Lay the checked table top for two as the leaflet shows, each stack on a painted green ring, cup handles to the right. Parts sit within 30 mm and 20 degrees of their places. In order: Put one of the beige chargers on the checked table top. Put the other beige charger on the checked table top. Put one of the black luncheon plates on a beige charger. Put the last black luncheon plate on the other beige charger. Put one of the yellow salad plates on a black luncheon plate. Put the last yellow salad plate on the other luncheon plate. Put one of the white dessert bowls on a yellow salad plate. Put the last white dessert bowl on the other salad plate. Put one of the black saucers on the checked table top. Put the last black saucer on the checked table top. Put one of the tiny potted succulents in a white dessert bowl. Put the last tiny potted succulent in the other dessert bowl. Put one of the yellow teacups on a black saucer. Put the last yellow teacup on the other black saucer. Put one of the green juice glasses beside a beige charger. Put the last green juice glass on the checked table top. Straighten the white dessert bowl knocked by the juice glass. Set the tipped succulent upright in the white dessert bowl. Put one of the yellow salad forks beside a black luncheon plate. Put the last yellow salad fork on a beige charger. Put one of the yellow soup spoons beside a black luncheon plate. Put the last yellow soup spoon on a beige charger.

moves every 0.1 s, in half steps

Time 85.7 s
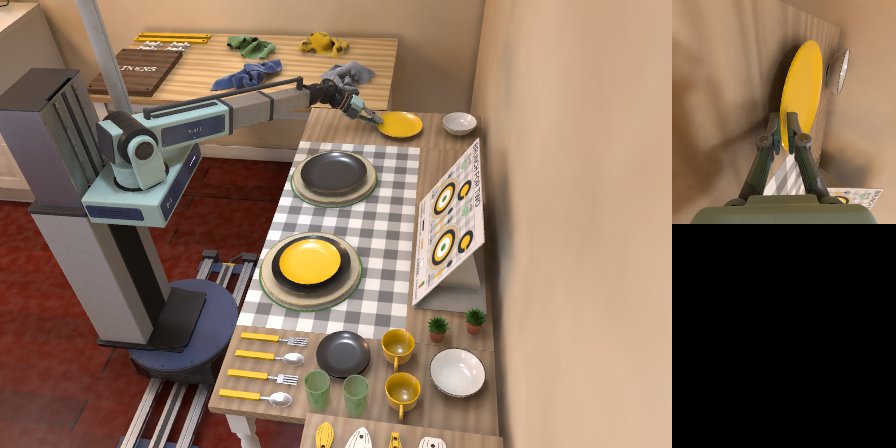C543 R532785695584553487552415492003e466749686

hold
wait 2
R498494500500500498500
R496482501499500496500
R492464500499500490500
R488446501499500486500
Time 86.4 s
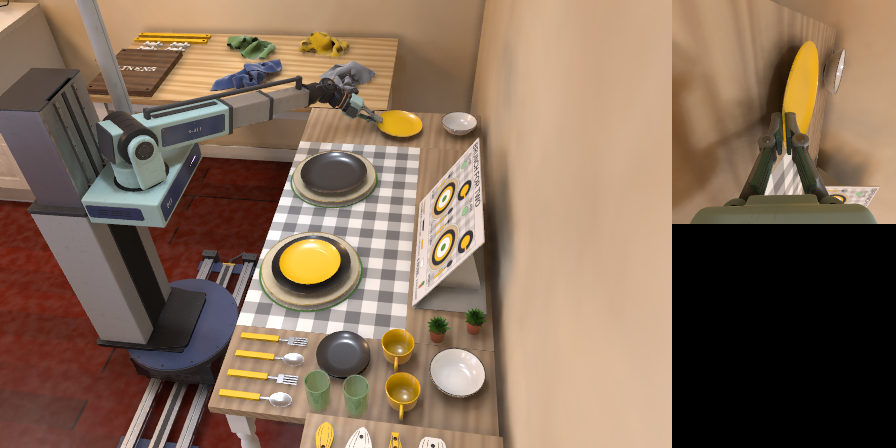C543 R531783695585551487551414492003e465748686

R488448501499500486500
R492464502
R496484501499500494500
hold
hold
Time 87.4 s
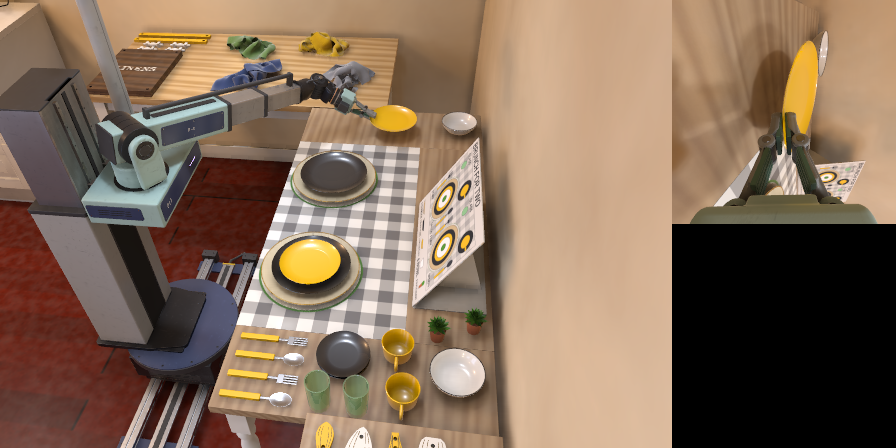C543 R523774688586546479544411489003e457743683

R410474395500538498500
R407476391500538498500
R404478390500540498500
R404478390500540498500
R405478392500540498500
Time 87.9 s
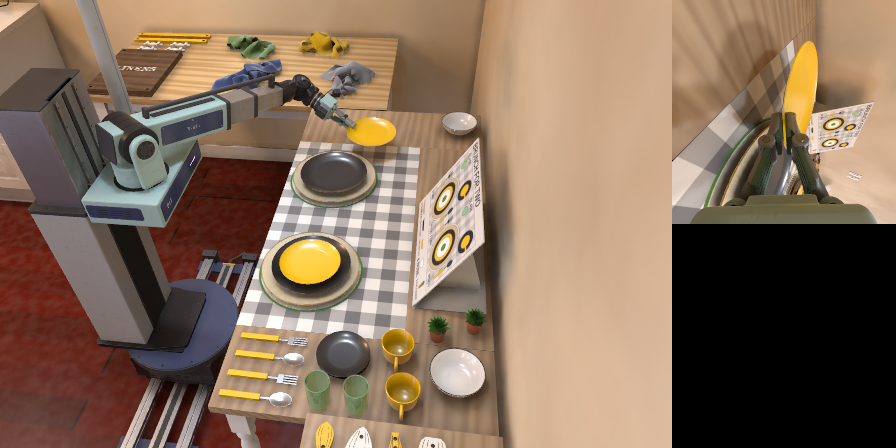C543 R504769665577545456539411477003e443739673

R405480392500538498500
R405490392500538500500
R405504394500538500500
R416534404498540500500
R431560421498536500500
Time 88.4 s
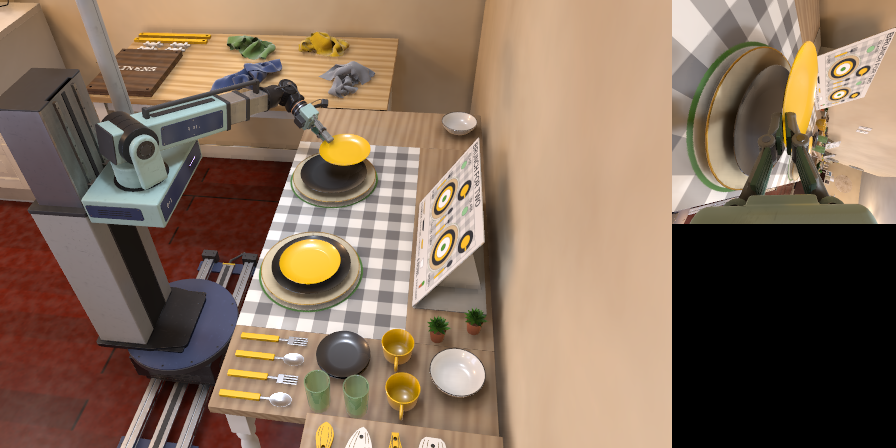C543 R484769642562546436531411466003e432738661

R454568450503528503500
R477560473510516508500
R491540490513508509500
R499522496513504511500
R500510500510502508500
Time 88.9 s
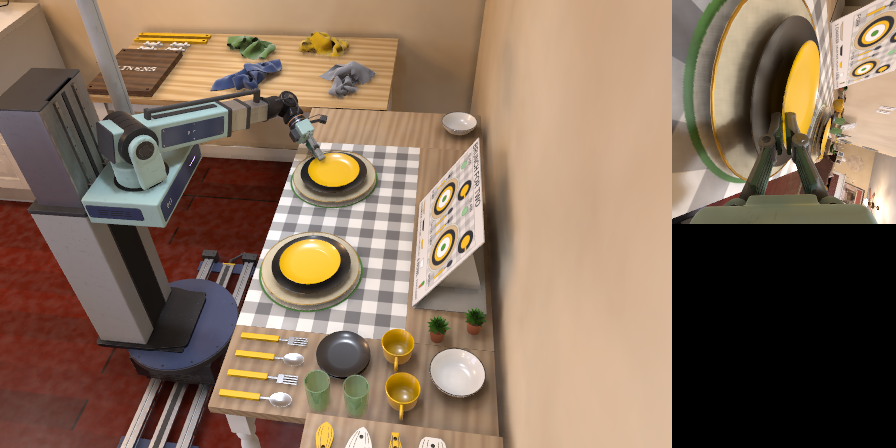C543 R478780635551552431531415458003e432744658

R500506500510500508514
R500502500508500506508
R500498500
R500498500
R500498500505500503500
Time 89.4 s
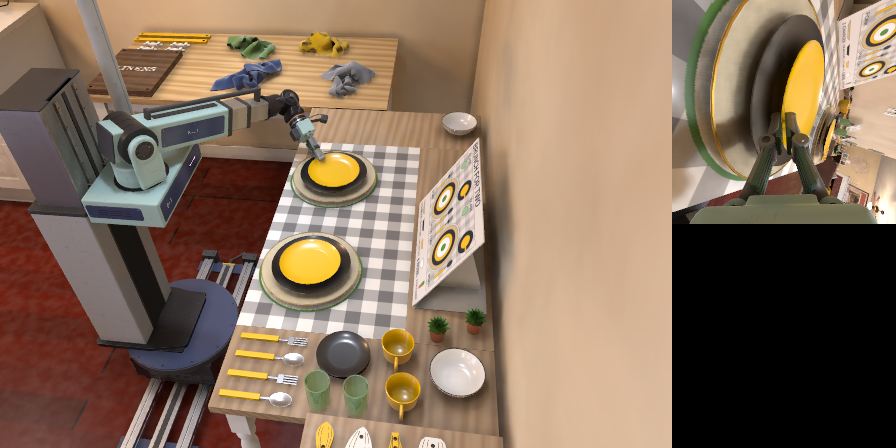C543 R478780635549556433533417455003e433742657

hold
hold
hold
hold
hold
hold
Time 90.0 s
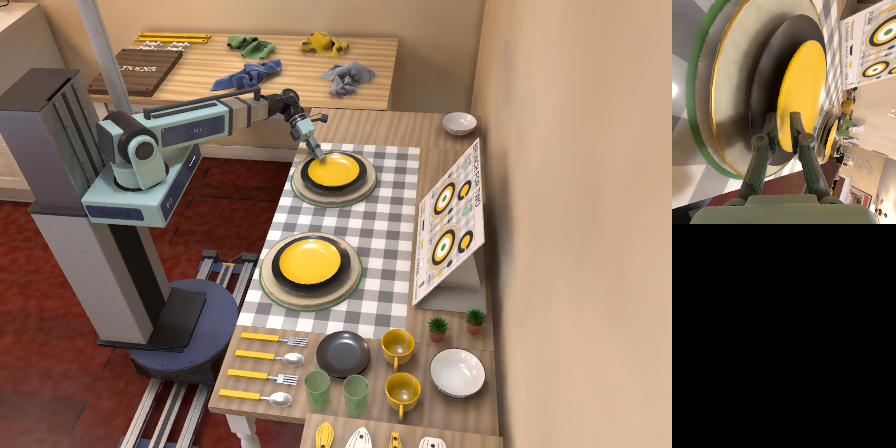C543 R478779635549558434534418454014e433741656

R491490513
R484478527500500500514
R481464548500498502500
R487454565503494503500
R518450578506490507500
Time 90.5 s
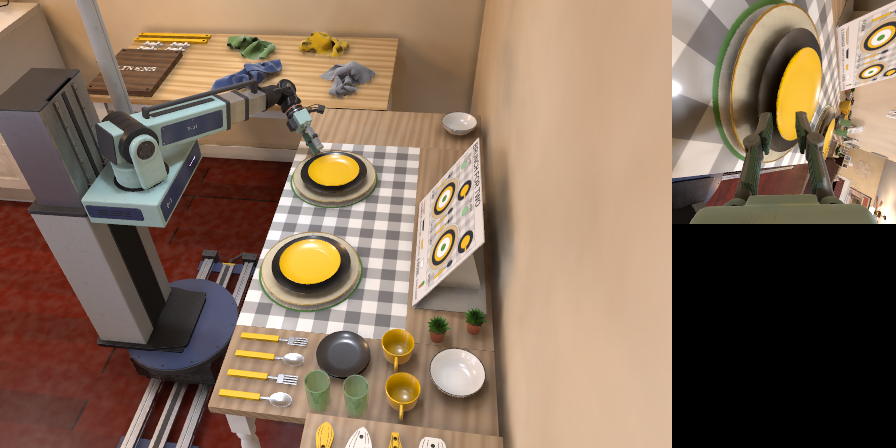C543 R476773644549559436536419453028e431736661

R552454584506486509500
R586464581507484511500
R605476575509484510500
R615486564509484510500
R621492556509484510500
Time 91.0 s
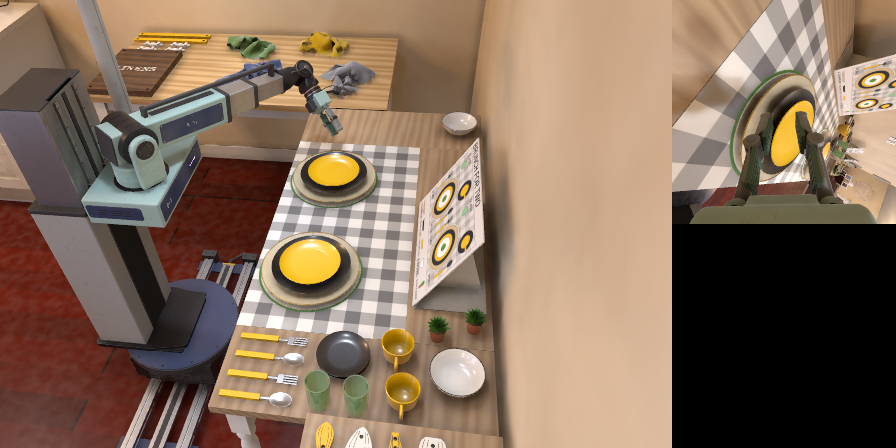C543 R495767660551566445547425453028e446727673

R625498547509482512500
R626504542509482512500
R627506538509482510500
R627506538509484510500
R629506538509484510500
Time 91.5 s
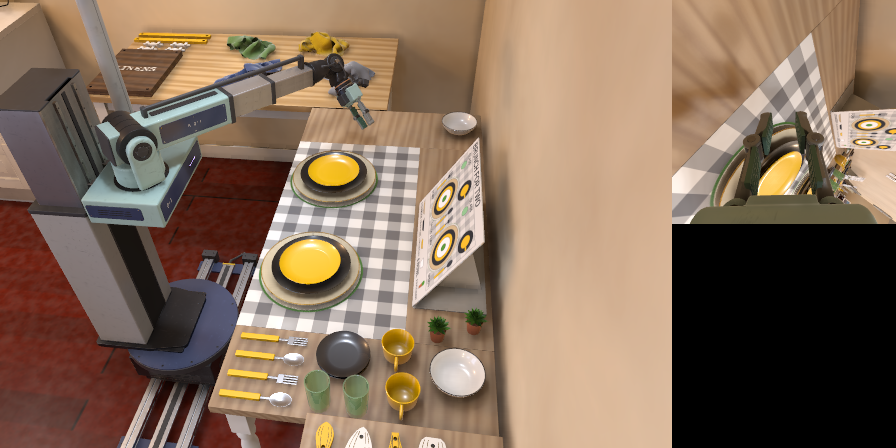C543 R522768669550574455559433456028e471724678

R628506540511484510500
R628506542511482510500
R627504544509482510500
R627502544509482510500
R627502544509484510500
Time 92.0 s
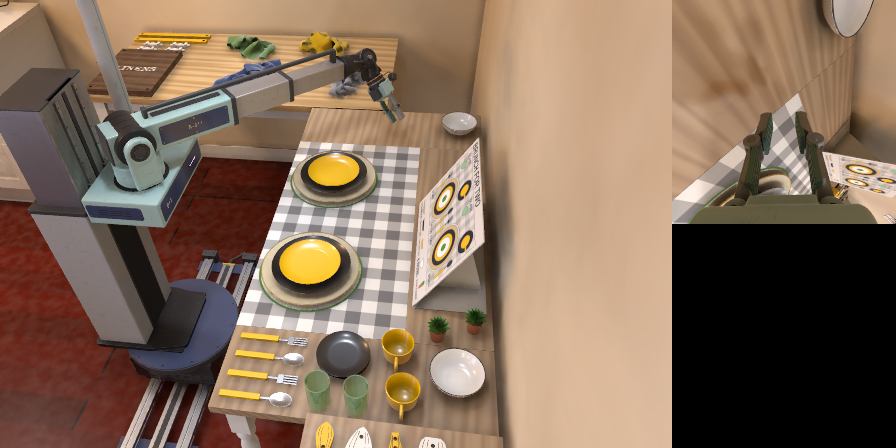C543 R549769679549581467570441459028e498722683

R627502544509484510500
R625502547509484510500
R625502545509482512500
R624502543511482510500
R617500539509484510500
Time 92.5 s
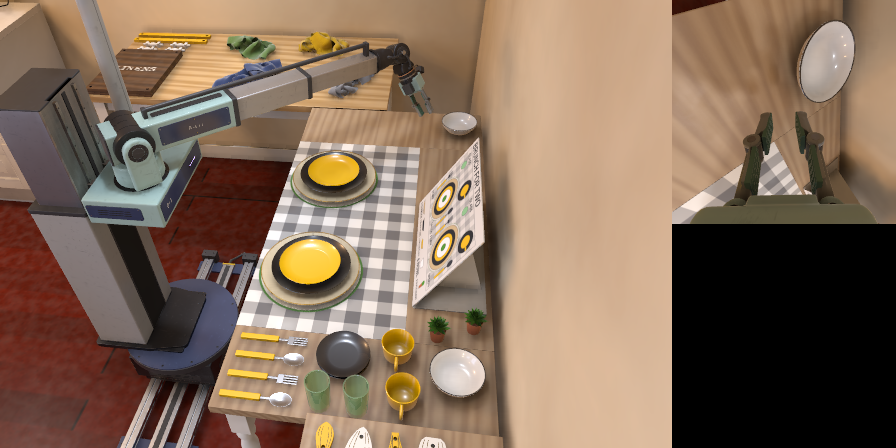C543 R576769688546586478579449465028e526720687

R601498532508488508500
R567496522505492505500
hold
R509498504
hold
hold
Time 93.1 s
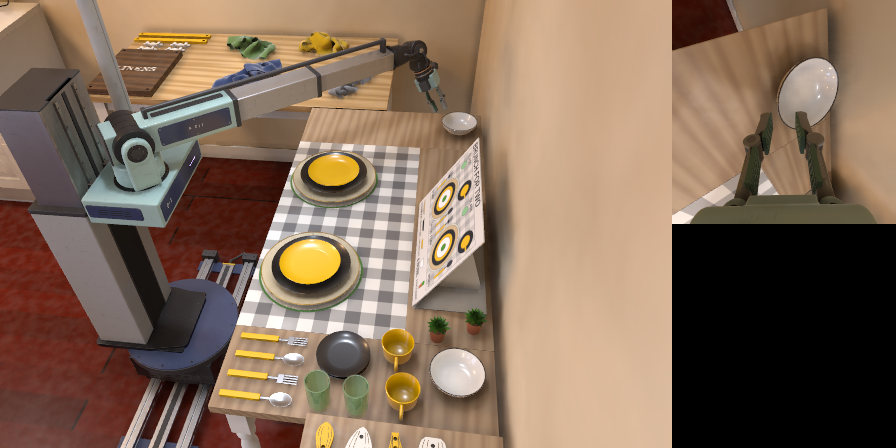C543 R587769692544588483582453467028e540718689

R508524500
R518546498
R525562494
R525560492
R521548493
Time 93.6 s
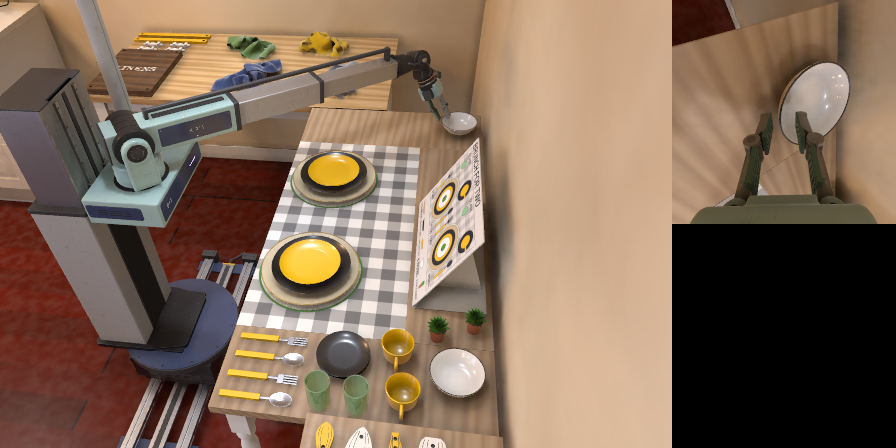C543 R591778691544588483582453467028e544726689

R516536496
R510522498
hold
hold
R500500500500500500472
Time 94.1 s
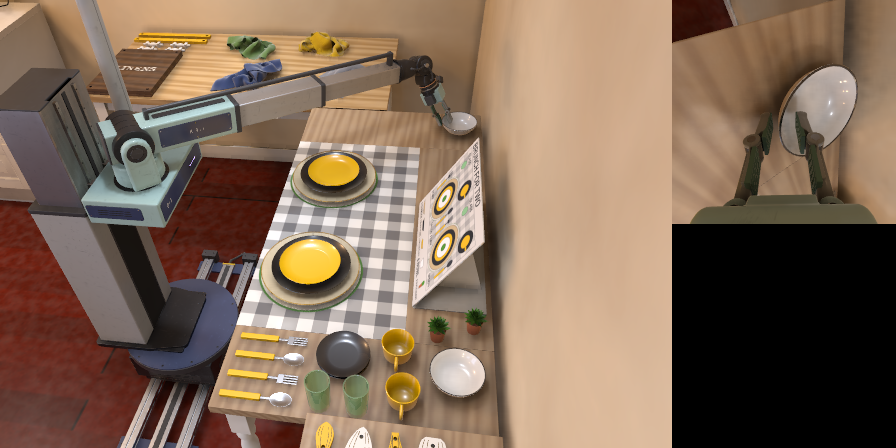C543 R592782691544588483582453467028e546730688

hold
hold
hold
R500496500
R498484500
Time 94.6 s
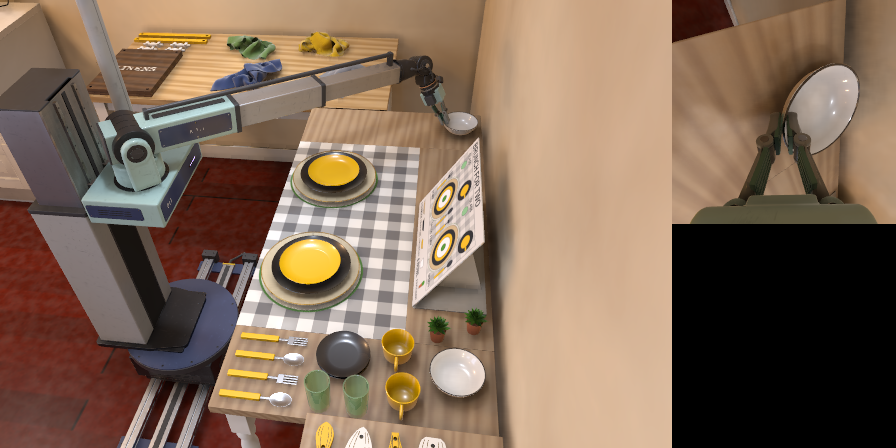C543 R592782691544588483582453467006e546730688

R498470500
R498450500
R500440500
R500452500
R500472500
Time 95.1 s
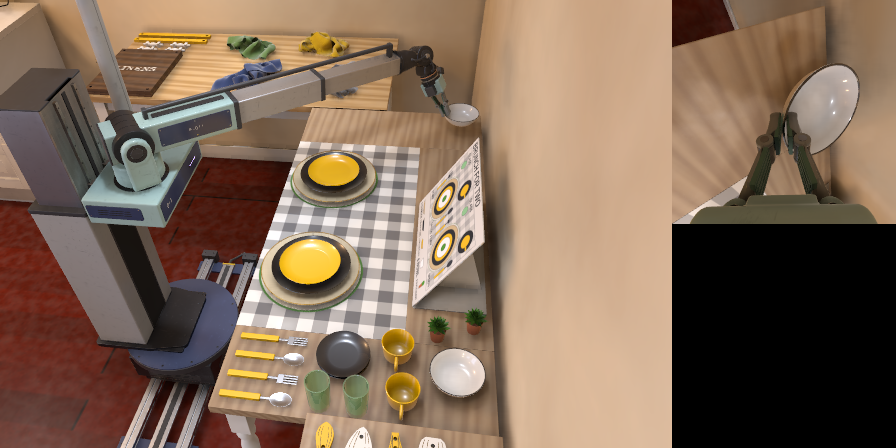C543 R592773691544588483582453467006e546722688

hold
hold
R469496483
R438494466500504500500
R404488448500506498500
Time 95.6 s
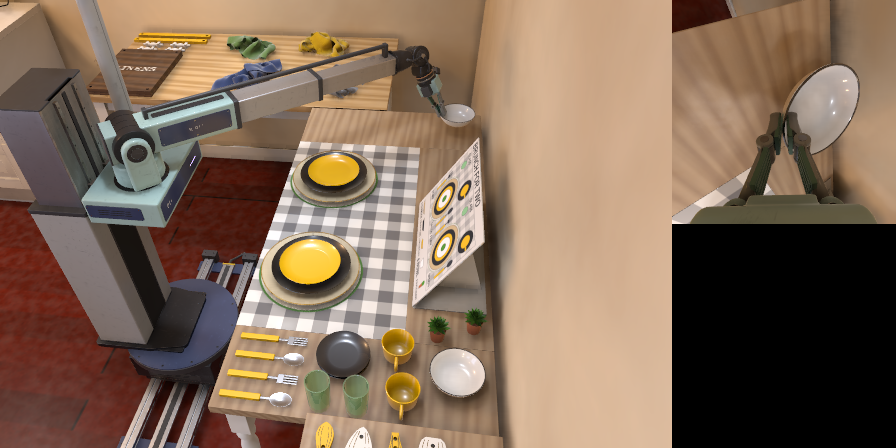C543 R586772687543588482582453466006e542721686

R388484440500506498500
R381484435500508500500
R378482434500508500500
R378484434500508500500
R376484434498508500500
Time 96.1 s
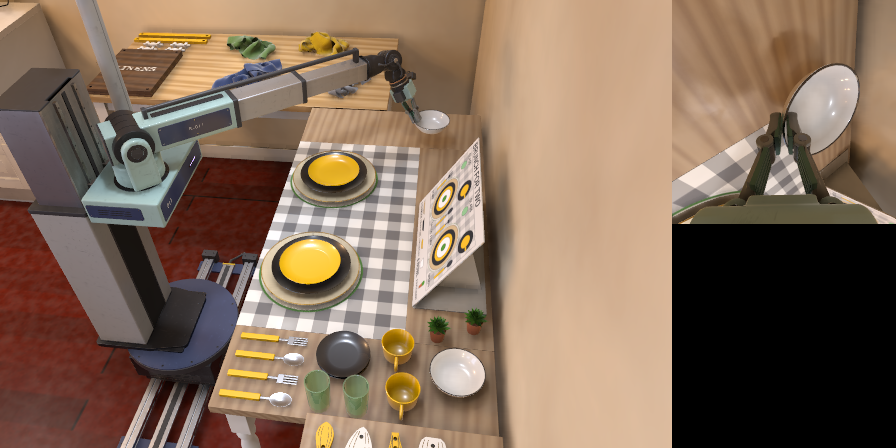C543 R561769673543588480579453462006e517718674

R376484434498508500500
R376484434498508500500
R378484432500508500500
R378484432500508500500
R378482432500508500500
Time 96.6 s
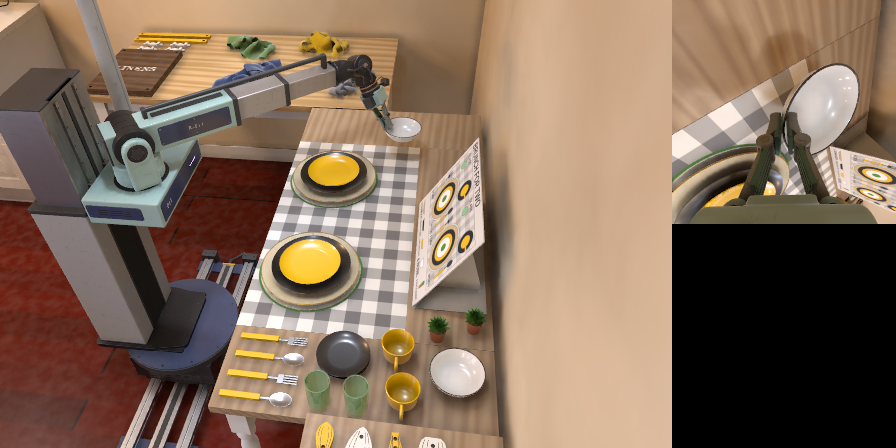C543 R535765659541588478577453457006e492715660

R376478434500508500500
R376478434500508500500
R376478434498508500500
R378482434498508500500
R378488434500508500500
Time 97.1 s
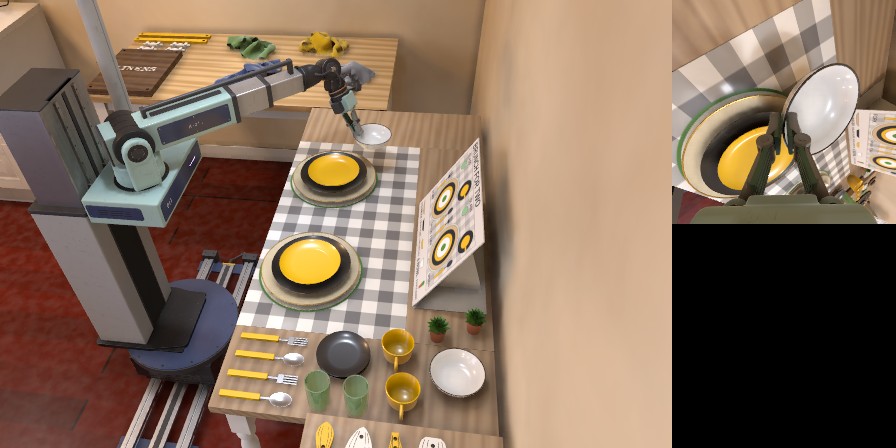C543 R508761645540588475575453453006e467712647

R376498434500508500500
R376510434500508500500
R381528437498508500500
R392544441498508500500
R418554455
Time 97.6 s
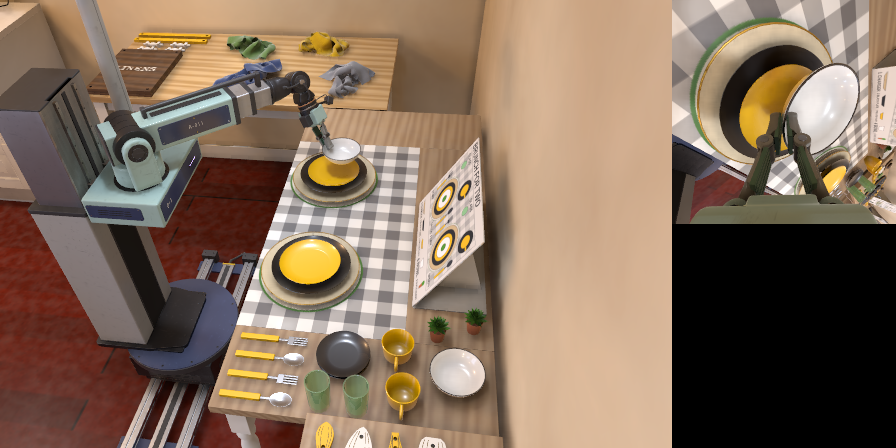C543 R484766631538588473572453449006e442715634

R445556470500506500500
R472548486
R488538495500502500516
R498522499
hold
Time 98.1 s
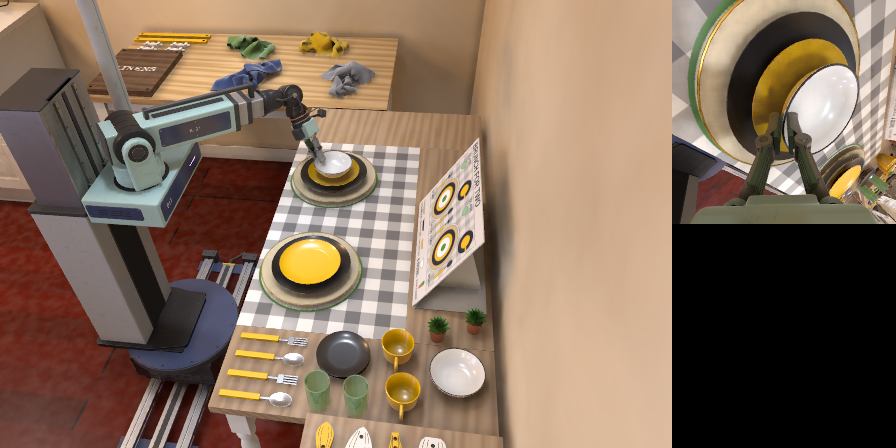C543 R478775628538588472571453447014e436722631

R500502500
hold
hold
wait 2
R493484506
R485464508500500500506
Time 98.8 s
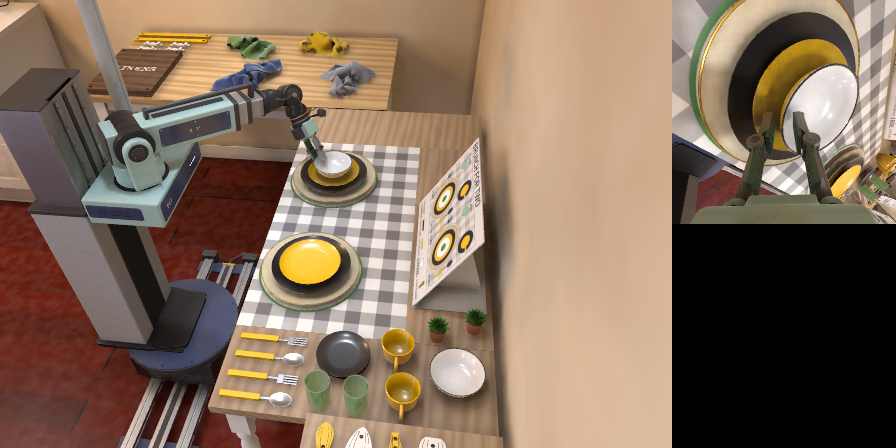C543 R478774629538588472571453447022e436722631

R482438502
R486424485500502500500
R502422450
R518428415500504500500
R532442389
